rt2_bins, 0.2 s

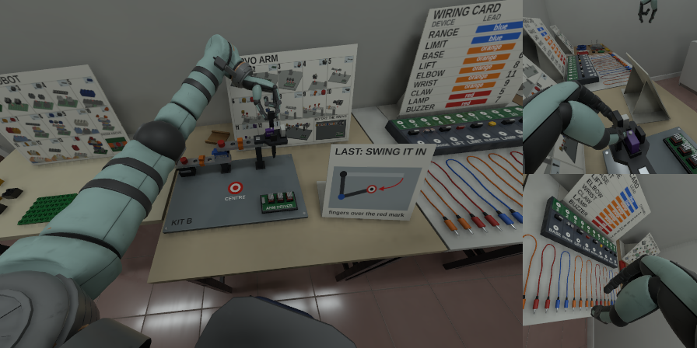R 482 -369 1087, -5 -29 -96, 95 -32 5, 12, tips 13 22 105, 13 57 106, 6 36 62. L 602 140 985, -60 -34 -73, -42 90 -7, 5, tips 14 -27 104, 13 -53 105, 6 -37 53. Base. Head 17 39. Camera 200 25 1262, 57 23 -79, 29 -96 -7

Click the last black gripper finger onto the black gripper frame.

0 128 128 128 128 128 128 216 128 128 128 128 128 128 128 128 128 127 128 122 133 117 128 255 128 128 128 128 128 128 128 128 128 128 128 128 128 128
